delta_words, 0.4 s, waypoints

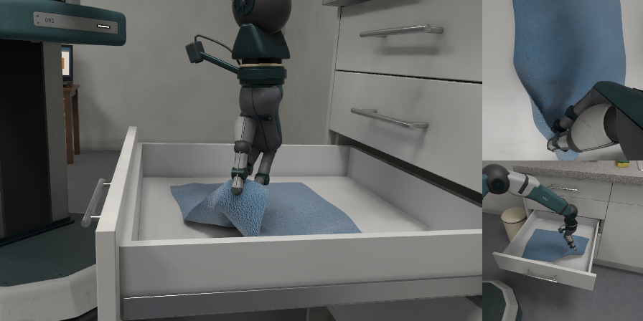R 8 166 537, -25 79 -56, 44 61 66, 0, tips 14 38 126, 23 50 125, 4 50 127. Camera 738, 1 23 97, 100 -5 0

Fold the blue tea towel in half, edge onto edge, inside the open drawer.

R right 17 up 2 away 13 ccw 4t503520494i498491497m500493497
